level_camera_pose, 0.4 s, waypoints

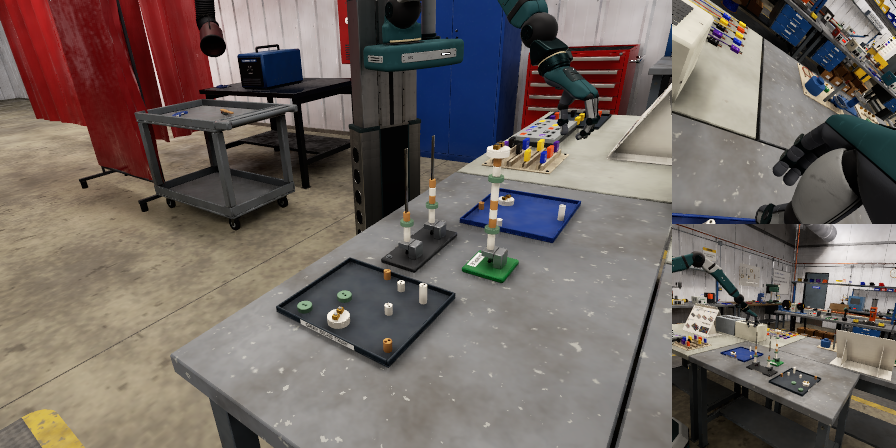R 512 251 957, 1 100 0, 38 0 -93, 32, tips 15 23 125, 21 70 125, 4 70 125. Base. Camera 473, -3 42 91, 100 8 0
R628563489501600500538500407032t500500500i500500500m500500500 B500500500

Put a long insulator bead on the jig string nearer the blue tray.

R628599489500600500539500408032t500502500
